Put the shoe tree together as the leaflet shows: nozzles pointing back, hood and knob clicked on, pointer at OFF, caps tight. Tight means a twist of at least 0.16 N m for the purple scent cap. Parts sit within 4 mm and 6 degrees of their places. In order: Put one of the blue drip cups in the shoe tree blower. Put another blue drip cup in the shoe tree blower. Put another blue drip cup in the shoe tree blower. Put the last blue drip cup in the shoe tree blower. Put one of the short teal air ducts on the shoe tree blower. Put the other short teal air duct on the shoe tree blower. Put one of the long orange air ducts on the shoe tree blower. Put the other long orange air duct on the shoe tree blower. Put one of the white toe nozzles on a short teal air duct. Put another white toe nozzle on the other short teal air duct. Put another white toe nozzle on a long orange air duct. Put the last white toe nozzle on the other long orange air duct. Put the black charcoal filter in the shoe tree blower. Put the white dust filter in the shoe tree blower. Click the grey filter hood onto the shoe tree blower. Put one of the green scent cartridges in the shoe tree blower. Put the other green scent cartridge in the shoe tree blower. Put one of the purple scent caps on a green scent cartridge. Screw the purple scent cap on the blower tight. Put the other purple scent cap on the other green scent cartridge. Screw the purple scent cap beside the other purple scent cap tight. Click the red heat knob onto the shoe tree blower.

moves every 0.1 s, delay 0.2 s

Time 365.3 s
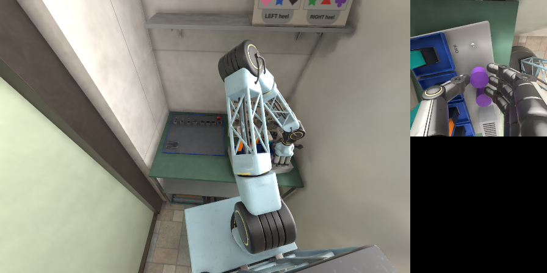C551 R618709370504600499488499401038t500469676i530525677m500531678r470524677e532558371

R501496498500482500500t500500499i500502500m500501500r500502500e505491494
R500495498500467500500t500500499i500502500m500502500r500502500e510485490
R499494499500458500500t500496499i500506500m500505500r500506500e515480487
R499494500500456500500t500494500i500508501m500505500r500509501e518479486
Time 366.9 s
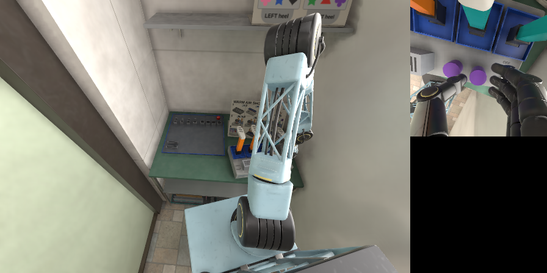C551 R618706370498600504588500548050t500462676i530535678m500535678r470535678e561538353

R500501500500444500500
R500503500500443500500
R500504501500443500500
R501505500500443501500
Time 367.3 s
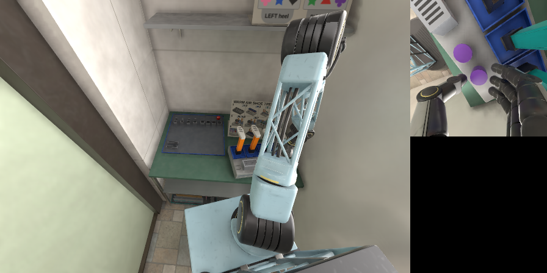C551 R618706370496600501529500596050t500462676i530535678m500535678r470535678e570535348

R500505501500450500500e516500495
R499503500500470500500
R499501500500489500500
hold
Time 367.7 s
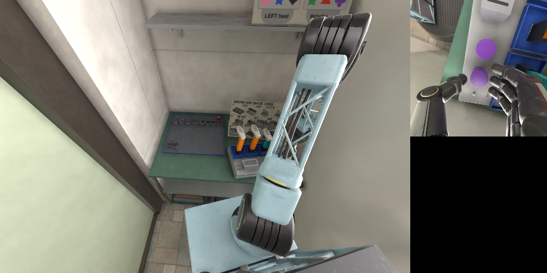C551 R618708370496600498464500593050t500462676i530535678m500535678r470535678e576535346

hold
R500500501i500499500m500499500
Rt500504500i500496500m500495500r500496500
R500501501t500508500i500495500m500494500r500493500
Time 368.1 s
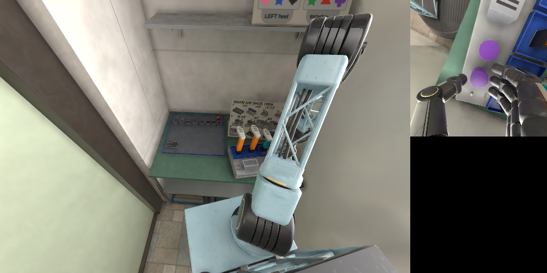C551 R618708370496600498463500593050t500462676i530535678m500535678r470535678e577535346

R500502500500501500500t500505500i500495500m500494500r500495500
R500501500500504500500t500505500i500495500m500494500r500495500
R500500500500510500500t500500501i500495500m500499500r500496500
R500500499500528500500t500508498i500497499m500495498r500497499
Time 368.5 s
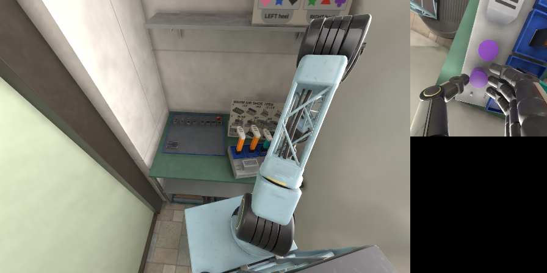C551 R618709370496600498464500593039t500468676i530530678m500530679r470530678e577536346

R499500499500545500500t500516495i500494498m500491497r500494498
R499500499500555500500t500521493i500493498m500488497r500493498e482504511
R499499500500556500500t500517494m500489497
R500499501500556500500i500496499m500486497r500496499
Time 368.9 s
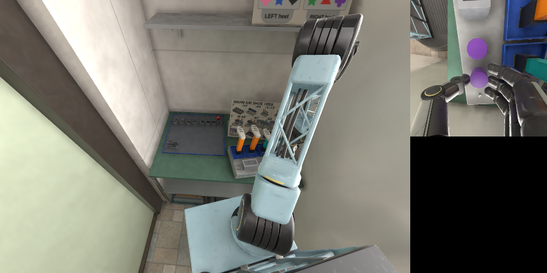C551 R618709370495600501517500598036t500471675i530523676m500530678r470523676e572537349

R501499502500556500500t500514496i500499500m500486497r500499500
R501499502500556500500t500512497m500487497e477507513
R501499502500554499500t500510498i500502501m500490498r500502501
R501500502500552499500t500509498i500503501m500491498r500502501
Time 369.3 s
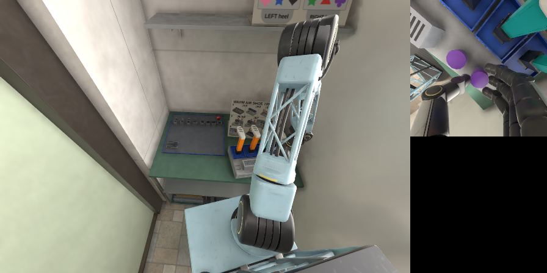C551 R618709370496600504582501557036t500471676i530520676m500530679r470520676e565539354

R501500501500550499500t500508498m500492498r500503501e476509513
R501500501500549500500t500508498m500493498
R501499501500548500500t500507498i500502500
R501499501500547499500r500502500e475512513
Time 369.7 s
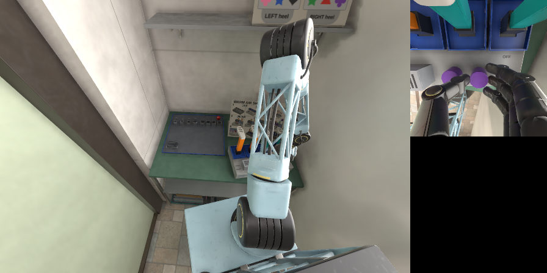C551 R618709370500600505600501498036t500470676i530522677m500530679r470522677e558542358

R501500501500546499500
R501500501500546499500r500501500
R502500501500545500500t500509497i500499500m500491498r500499500e476515513
R502499500500544500500t500510497
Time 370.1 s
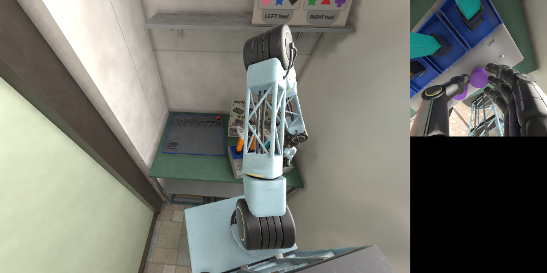C551 R618709370503600504573501431037t500470676i530524677m500530679r470524677e546547364

R501499501500543499500
R502499500500543499500r500499500e478517512
R502499500499543500500
R501500500499534500500t500509497
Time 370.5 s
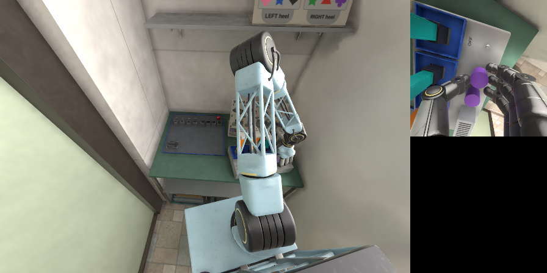C551 R617709371505600502520501402036t500470676i530523677m500530679r470523677e537554369

R501500499500518500500t500508498
Rt500507498r500501500
hold
Ri500501500
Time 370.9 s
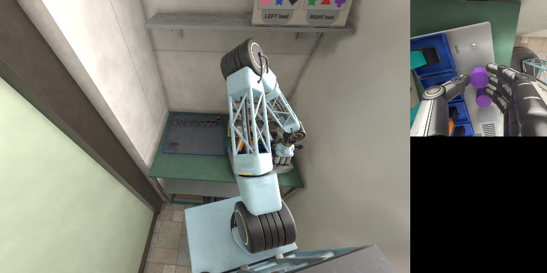C551 R618709371504600500489501401036t500471676i530523677m500530679r470523677e534558371

Rt500505499m500493498
R501499498t500502499i500501500m500498499
R501498498t500499500m500501500
hold
R500497499500497500500i500501500m500501500r500501500
R500496499500483500500t500500499m500501500r500502500
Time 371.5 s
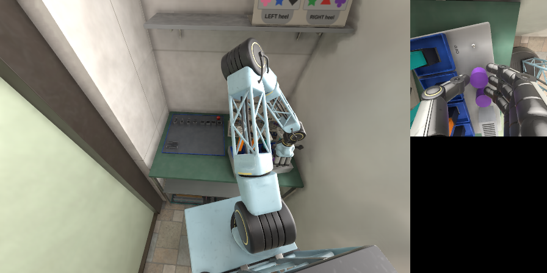C551 R618709370505600500489500401040t500468676i530524677m500531679r470524677e534557371

R501494499500467500500t500498500i500503500m500503500r500504500e510485490
R501494499500458500500t500493500i500508501m500506500r500509501
R500495500500456500500t500492500i500509501m500504499r500509501
R499496500500456500500t500495500i500508501r500507501
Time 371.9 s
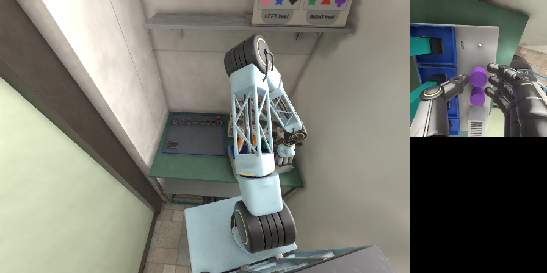C551 R618707370504600501519500402043t500467676i530526677m500533679r470526677e536554369

R500497500500456500500t500499500m500500499
R500499500500456500500m500499500r500502500e521486488
R501500500500455500500
R501499500500454500500
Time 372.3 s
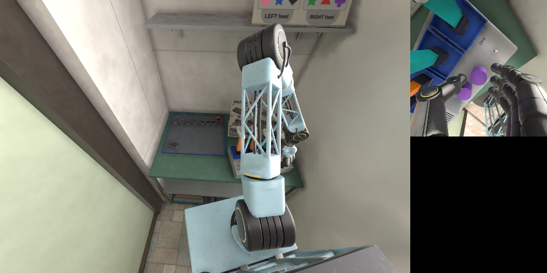C551 R618706370503600504578500437051t500462676i530535678m500536678r470535678e546545362

R500499499500453500500
R500499499500452500500e522489487
R500500500500451500500
R501499500500450501500
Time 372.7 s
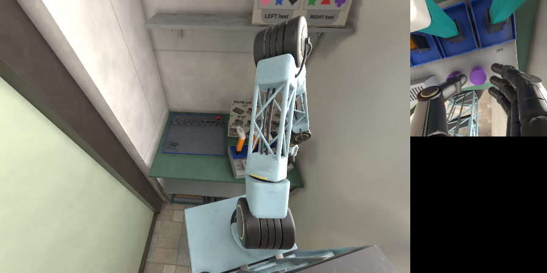C551 R618706370500600505600500498050t500462676i530535678m500535678r470535678e555540356

R501499500500448501500
R500499500500446500500e521493488
R500500501500444500500
R500501500500443500500
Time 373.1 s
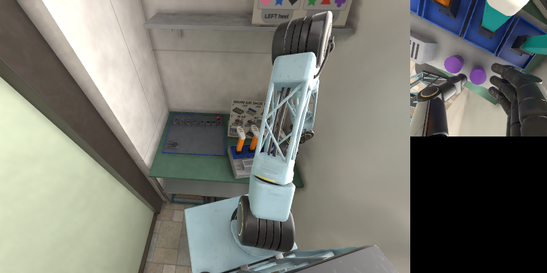C551 R618706370497600504576500565050t500462676i530535678m500535678r470535678e564536351

R501502500500443500500
R500504501500443500500
R499506501500443500500e518501494
R499506501500453501500
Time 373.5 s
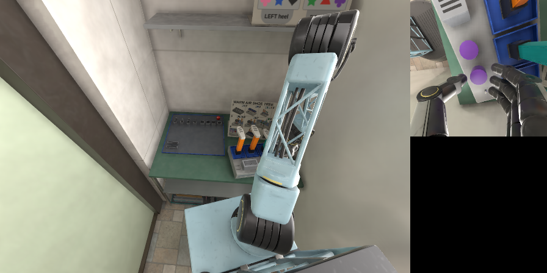C551 R618707370496600500505500600050t500462676i530535678m500535678r470535678e573535346

R499503500500474501500
hold
hold
hold
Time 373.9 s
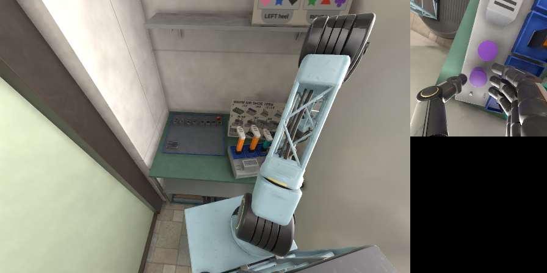C551 R618708370495600498462500593050t500462676i530535678m500535678r470535678e577535345

R501501500t500502500i500499500m500498500r500499500
Rt500505500i500495500m500495500r500496500
R500502500t500505500m500495500r500492500
R500501500500501499500t500505500i500495500m500495500r500495500
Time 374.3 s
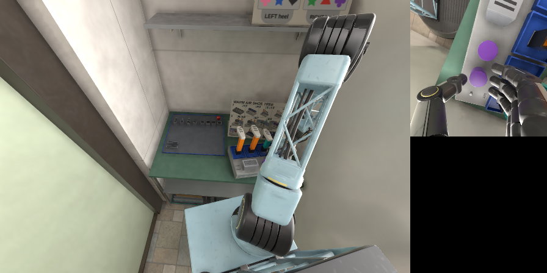C551 R618708370495600498463500593046t500464676i530534678m500534678r470534678e578535345

R500501499500504499500t500505500i500495500m500495500r500495500
R501500500500510500500t500501500i500499500m500499500r500501500
R501500500500528500500t500508497i500497499m500496498r500497499
R501500500500545500500t500516495i500494498m500491497r500493498
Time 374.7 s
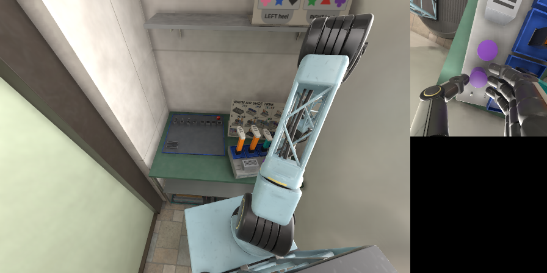C551 R618709370496600498469500595039t500468676i530528678m500530679r470528678e577535346

R499500500500554500500t500521493i500491497m500488496r500490497
R499500500500556500500t500519494e480505512
R499500501500557500500t500519494i500495499m500486497r500495499
R499500502500557500500t500516495i500498500m500486497
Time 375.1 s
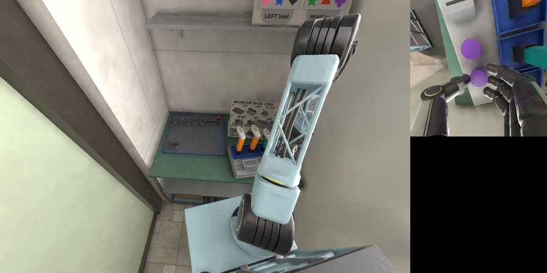C551 R618709370495600501536500593036t500471675i530521675m500530678r470520675e572537350

R499500503500555500500t500515496i500500501m500487498r500500501
R500500503500554500500t500512496i500502501m500488497r500502501e476508514
R500500503500552499500t500511497i500503501m500490498r500503501
R500500503500551499500t500510497m500491498r500503501
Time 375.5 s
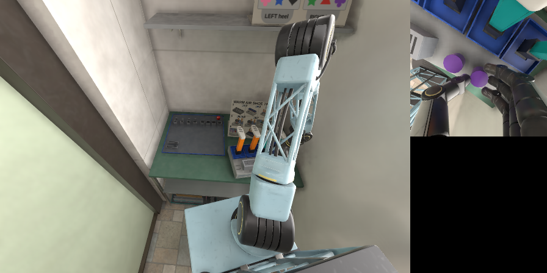C551 R618709370497600504591501541036t500471675i530520676m500530678r470519676e563539355

R501500503501549500500t500509498i500502501e476510514
R501500503501548500500t500508498i500502501r500502501
R501500503500547499500m500492498
R501500503500545499500
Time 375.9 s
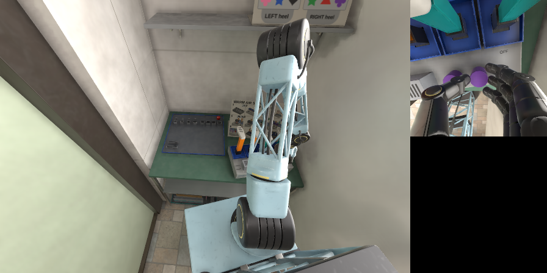C551 R618709370501600505596501473036t500470676i530522677m500530678r470522677e554543360

R501500502500544500500t500508498i500501500r500501500
R501500502500543500500t500507498
R502500502500543500500e476517514
R502500502500543499500
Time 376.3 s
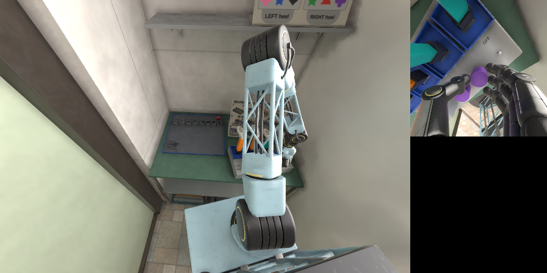C551 R617709370503600503562501422037t500470676i530523677m500530678r470523677e545548364

R502501501500544499500t500508498i500499500m500490498r500499500
R502500501500544500500
R501500501500536500500
R501500500500520500500
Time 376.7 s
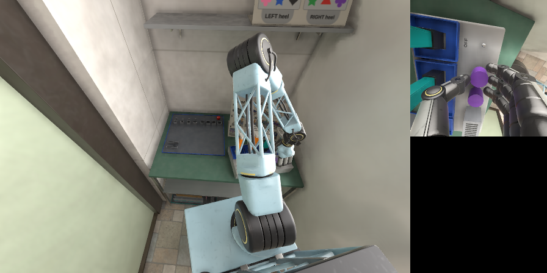C551 R617709370504600501506501400037t500471676i530523677m500530679r470522677e536555369

Rm500491498
Rt500506498
Ri500501500r500501500
Rt500505499m500493498
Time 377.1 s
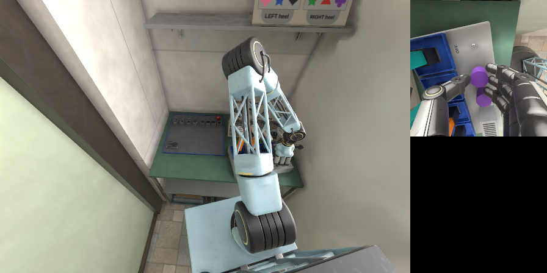C551 R617709371504600500488501401037t500471676i530523677m500531679r470522677e534556370

R502500500t500502500i500501500m500497500r500501500e497504502
R502499499t500499500i500499500m500501500r500499500e497503502
R502498499i500501500r500501500e498501501
R502498499500498500500t500499500m500501500e501497499
R501497499500484500500t500499500i500502500r500502500
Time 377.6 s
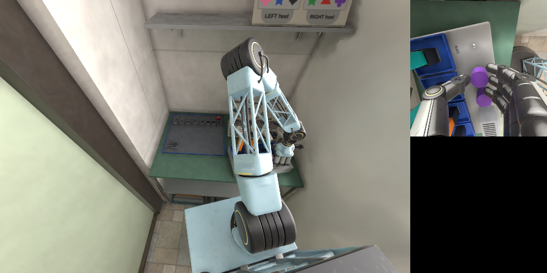C551 R618709370505600500489501401039t500470676i530523677m500532679r470522677e534557371

R500495499500468500500t500498500i500503500m500503500r500503500
R500494499500458500500t500494499i500508500m500505499r500509500
R500495499500456500500t500494500i500510501m500505499r500510501
R499496500500456500500m500502499r500508501e518482486
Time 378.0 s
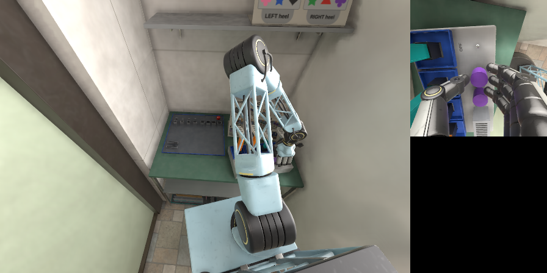C551 R618707370504600501517501402043t500468676i530526677m500534679r470525677e538551367

R500497500500456500500m500499500r500505501
R500498500500456500500i500502500
R501499499500455500500
R501500499500454500500
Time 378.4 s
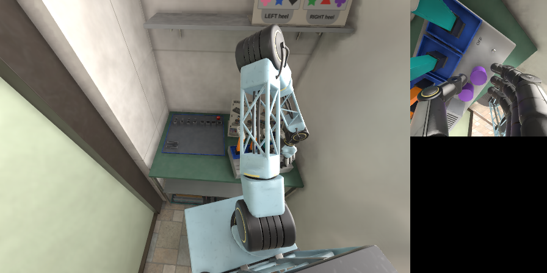C551 R618706370503600504571500430050t500463676i530534678m500536678r470534678e546544361

R500500500500453500500e523489488
R501500500500452500500
R500500500500451500500
R501500500500450500500
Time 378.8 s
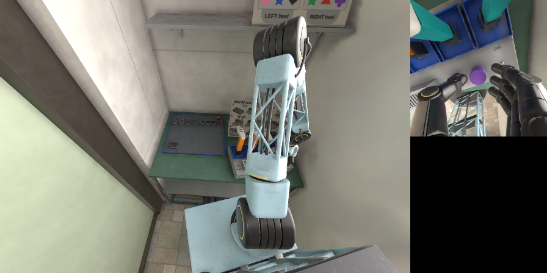C551 R618706370501600505599500488049t500463676i530535678m500536678r470535678e556540356

R501500500500448501500e522494488
R501500501500446501500
R500500500500445500500
R500500500500444500500
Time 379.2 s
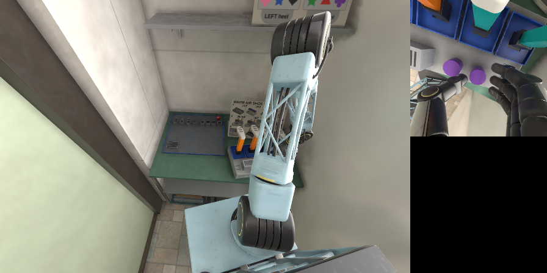C551 R618706370497600504583500556049t500463676i530535678m500536678r470535678e565536351

R500501500500443500500
R500503501500443500500e520498492
R500506500500443500500
R499506500500451500500
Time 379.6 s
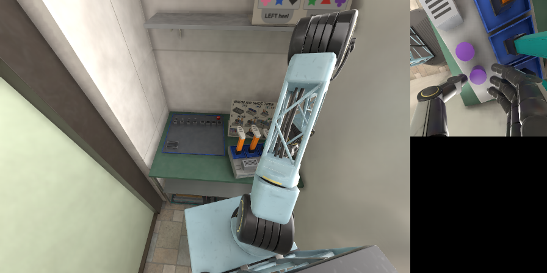C551 R618706370496600501517500599049t500463676i530535678m500536678r470535678e574534346

R499504500500472500500
R500500500500491500500
hold
hold
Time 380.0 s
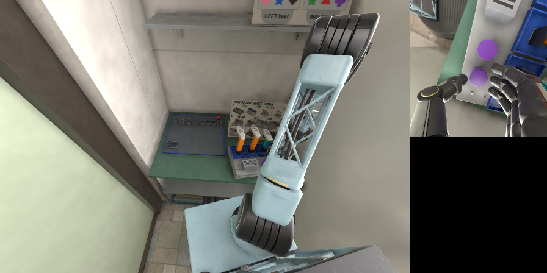C551 R618708370496600498463500593049t500463676i530535678m500536678r470535678e578535344

R500501500t500501500i500499500m500498500r500499500
R499502500t500505500i500496500m500495500r500495500
R499502500i500495500m500494500
R500502499t500505500i500495500m500494500r500495500
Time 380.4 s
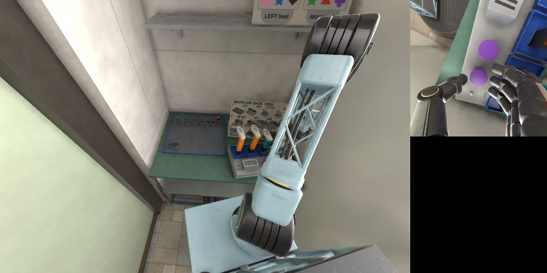C551 R618708370496600498463500593048t500463676i530535678m500535678r470535678e579535345

R500501499500504500500t500505500i500495500m500494500r500495500
R500500500500511500500t500499500i500495500m500499500r500495500
R500500500500528500500t500504499i500499500m500497499r500499500e490503507
R499501500500545500500t500513496i500496498m500493497r500496498
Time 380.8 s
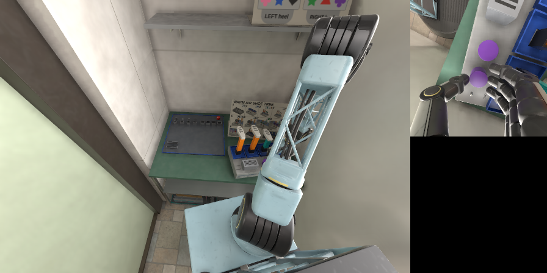C551 R618709370496600498466500594039t500468676i530529678m500530679r470528678e578535345

R500500500500554500500t500521493i500493497m500489496r500493497
R500500500500556500500i500493498m500489497r500493498
R500500500500556500500i500495499m500487497r500495499e481505512
R500499501500556500500t500516495
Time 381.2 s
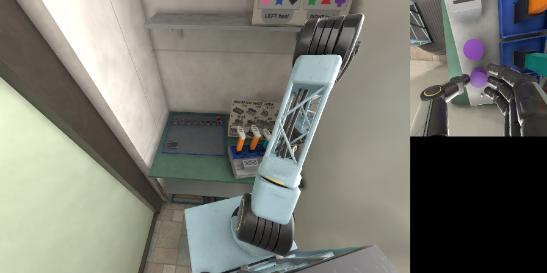C551 R618709370495600501527500596036t500470675i530523676m500530678r470522676e573537349

R500499502500556500500t500514496i500500501
R501500502500555500500t500512497i500501501m500487497r500501501e476507514
R501500502500553499500t500511497i500502501m500488498r500502501
R501500501500552499500t500510497i500502500m500490498r500503501
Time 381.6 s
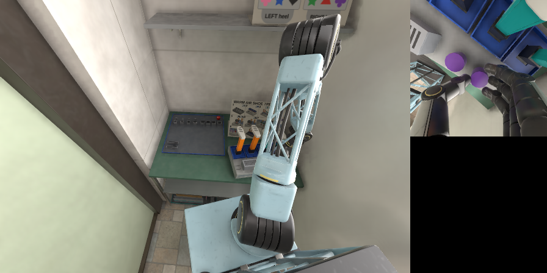C551 R618709370497600504587501549036t500471675i530520676m500530678r470519675e564539354

R501499501500550499500t500509497i500502500
R501500502500548500500i500502501e474512514
R501500502500547500500t500509498
R501500501500546500500i500501500
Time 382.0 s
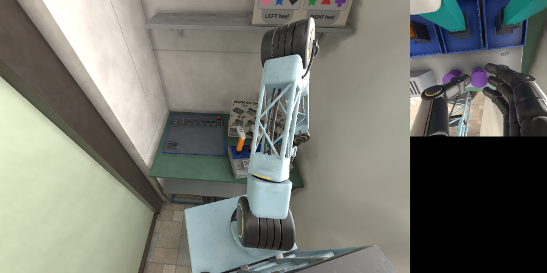C551 R617709370501600505598500480036t500470675i530522676m500530679r470522677e554543359

R501500501500545499500t500510497i500499499
R502500501500545499500e476515514
R502500501500544500500t500510497
R502500501500543500500m500489497
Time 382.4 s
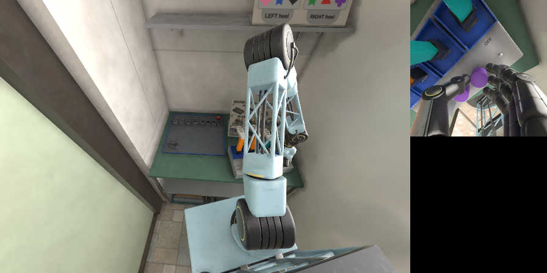C551 R617709370503600503566500425036t500471676i530523676m500530679r470522677e545548365

R502500500500543500500e478518512
R501500500500543499500t500509498i500500501
R501501500500533499500
R501500500500517500500
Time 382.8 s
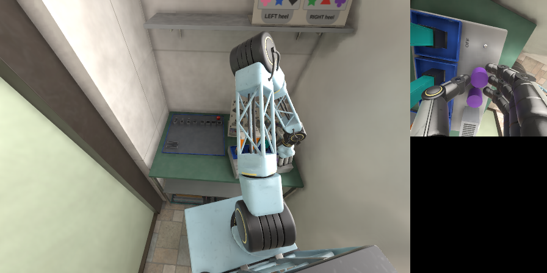C551 R618709371504600501511501401036t500471676i530522676m500531679r470522677e536555369

hold
Rt500507498i500501500m500490498
Rt500506498
Rt500504499m500493499
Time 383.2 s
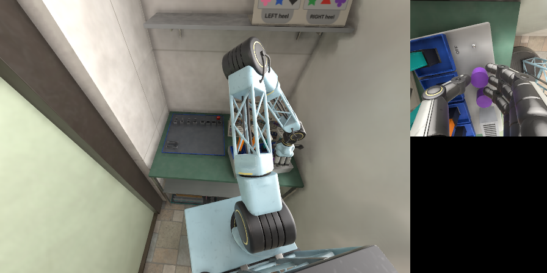C551 R618709371505600500488500401036t500471676i530523677m500531679r470522677e535556370

Rt500501500i500499500m500498500
R501499499t500499500i500499500m500500499
R500498499i500501500m500501500r500501500
R500497500500496500500r500502500
R500495500500481500500t500499500i500502500m500501500r500502500
R500494499500465500500t500497500i500504500m500503500r500504500e512484490
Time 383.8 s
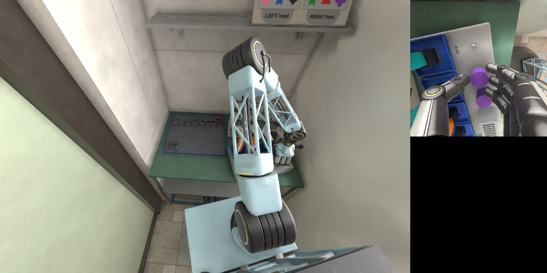C551 R618708370505600500489500401040t500469676i530523677m500533679r470522677e535556370

R501494499500457500500t500493500i500510501m500506500r500509501
R500496499500456500500i500510501m500505499r500510501
R500496500500456500500m500502499r500508501
R500497499500456500500m500499500
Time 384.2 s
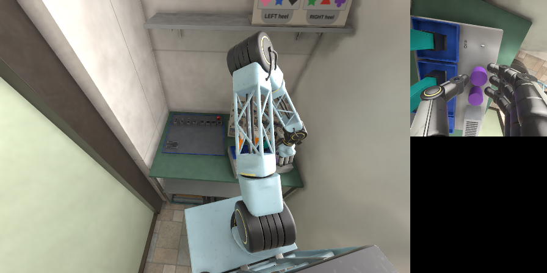C551 R618707370504600502536500407048t500466676i530530678m500537679r470529677e541549365

R500498500500456500500i500502500m500498500
R500500500500456500500r500501500e522488488
R500500500500454500500
R500500500500453500500
